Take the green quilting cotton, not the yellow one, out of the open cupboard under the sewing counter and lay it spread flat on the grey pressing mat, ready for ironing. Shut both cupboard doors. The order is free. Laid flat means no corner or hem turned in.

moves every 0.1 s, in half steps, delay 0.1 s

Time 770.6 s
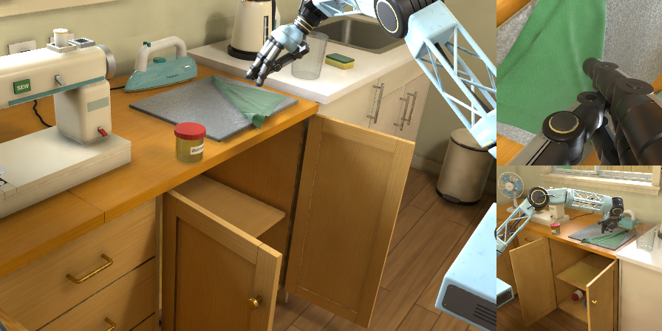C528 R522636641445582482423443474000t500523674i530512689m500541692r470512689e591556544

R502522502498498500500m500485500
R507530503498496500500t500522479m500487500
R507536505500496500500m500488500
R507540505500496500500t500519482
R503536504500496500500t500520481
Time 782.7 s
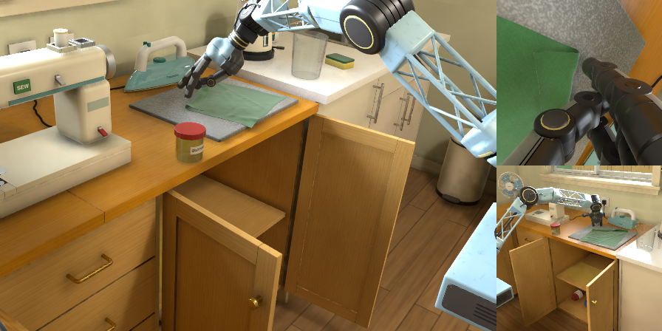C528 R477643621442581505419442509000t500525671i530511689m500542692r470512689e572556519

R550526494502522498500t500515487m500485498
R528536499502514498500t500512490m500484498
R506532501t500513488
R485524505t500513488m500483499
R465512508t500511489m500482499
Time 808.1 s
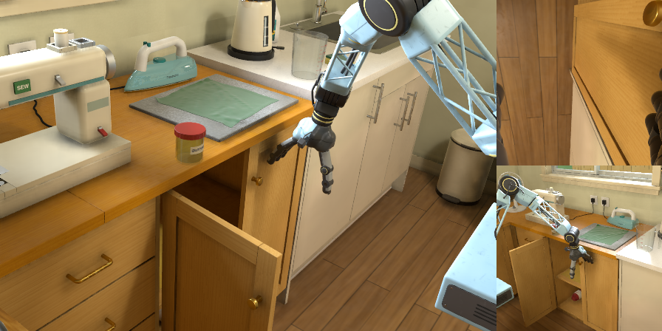C528 R555689592483598512421479558152t500408676i530590678m500590678r470591678e576542500

Re539476528
Re537478528
Re537480528
Re535482529
Re535484527
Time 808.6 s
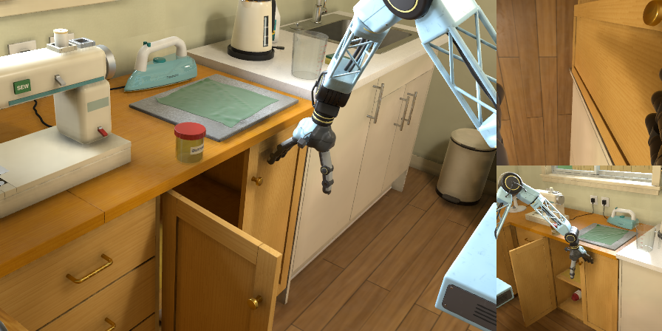C528 R555689592483598512421479558152t500408676i530590678m500590678r470591678e585536508

R500500500e532486525
Re532488525
Re530488525
Re530490523
Re530490523
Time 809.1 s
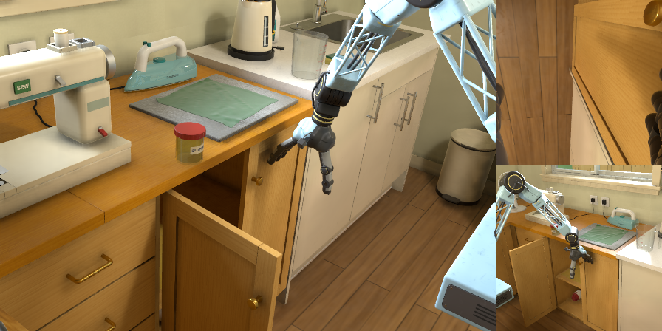C528 R555689592483598512421479558152t500408676i530590678m500590678r470591678e594533514

Re528492522
Re528492522
Re528494522
Re528494522
R502498498500502502500e530492520
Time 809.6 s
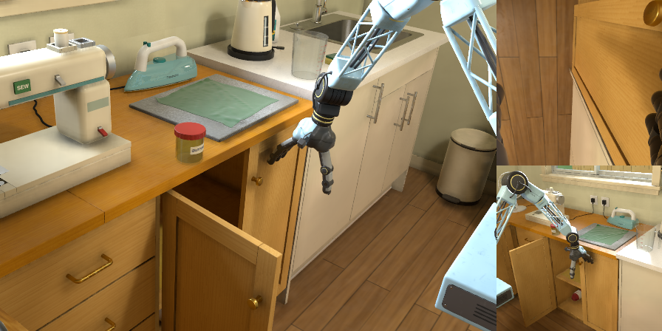C528 R555689592483598512421479558152t500408676i530590678m500590678r470591678e601531520

R513496480506504509500e544480509
R522494462510506515500e561468500
R523490456513506516500e564468498
R516490459510506513500e559474499
R512492460510506511500e556478505
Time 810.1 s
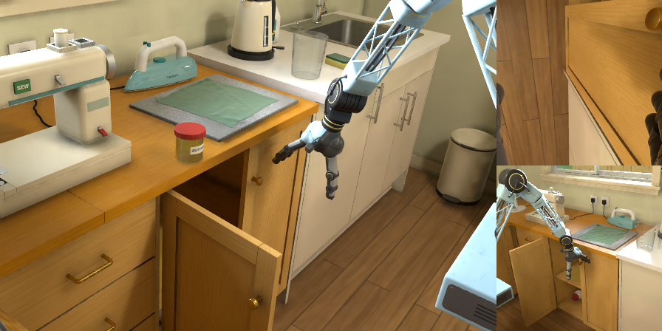C528 R558688584474594521426467559152t500408676i530590678m500590678r470591678e615524521

R510490460510506513500e558482511
R507488458508506513500e558484511
R487476445508510511500e533480480
R460462428508514509500e506476448
R447456422507514507500e491474435
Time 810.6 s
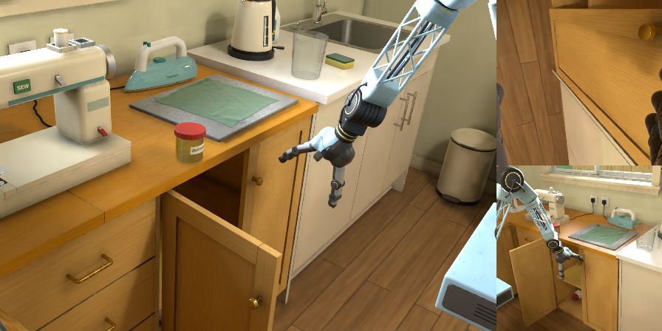C528 R558683572467589532436454561152t500408676i530590678m500590678r470591678e626518517

R448458429507514505500e490480441
R446462432505514505500e494484452
R444458428505514505500e492486449
R439454423505516505500e489486443
R436448417505518503500e491488445
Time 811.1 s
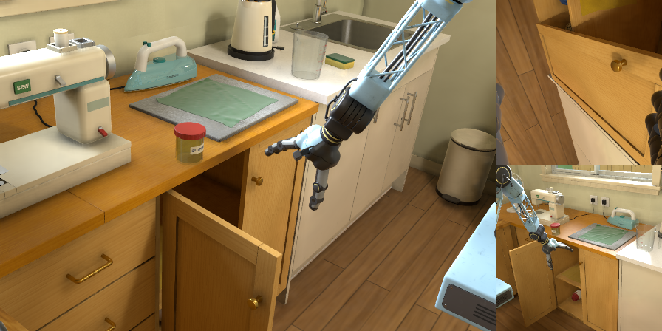C528 R543671552467585541448447567152t500408676i530590678m500590678r470591678e623513501

R438448415505518503500
R441444414502518502500
R443440412498520500500
R445436412496522499500
R447434411496522499500
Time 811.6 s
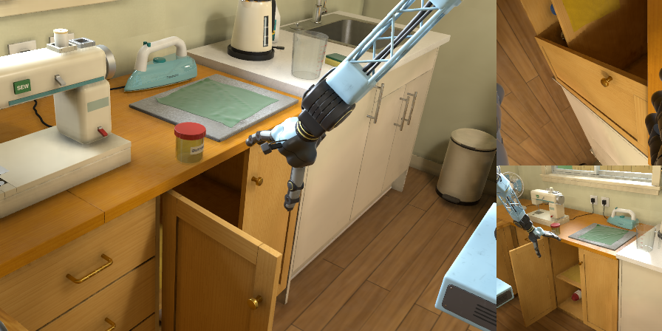C528 R527655528474584548462445574152t500408676i530590678m500590678r470591678e622511490

R449436409493522497500
R450436407491522497500
R450442407489520498500e473508496
R450450403489520496500e464512500
R451460401489520496500e453518498
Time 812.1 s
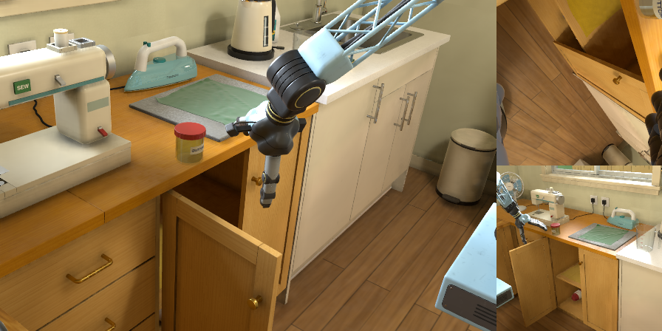C528 R514638502486588546477452584152t500408676i530590678m500590678r470591678e617512486

R452470394488520498500e449520496
R452480392486518498500
R454490392486516498500
R456498390486514498500
R460502389484514499500
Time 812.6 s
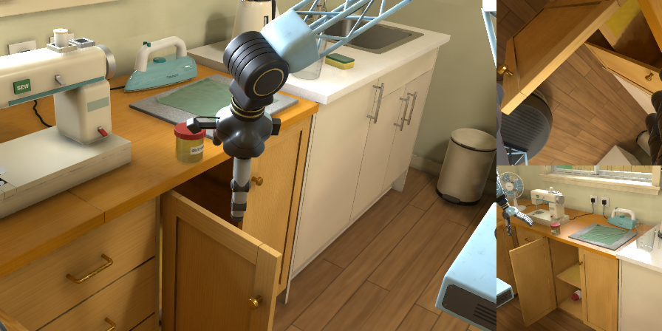C528 R502632472495593537491463592152t500408676i530590678m500590678r470591678e602519483

R462514393484512499500e438534490
R463530397484512501500e438538490
R470552414486510500500e439540488
R479574434490508500500e443540489
R489590459494504501500e450536492
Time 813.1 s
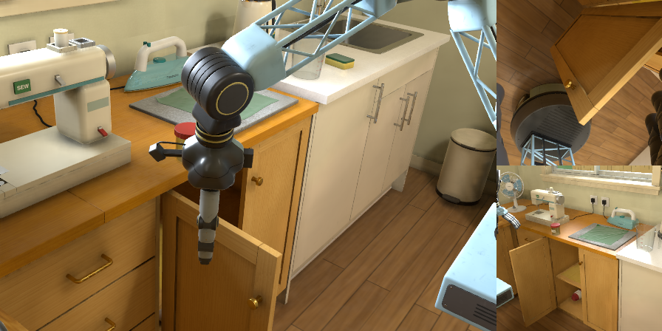C528 R493640444500597525502475597152t500408676i530590678m500590678r470591678e585529479

R497598480e459532497
R501600492
R501600496
R504596497498500500500
R506592501e463536508
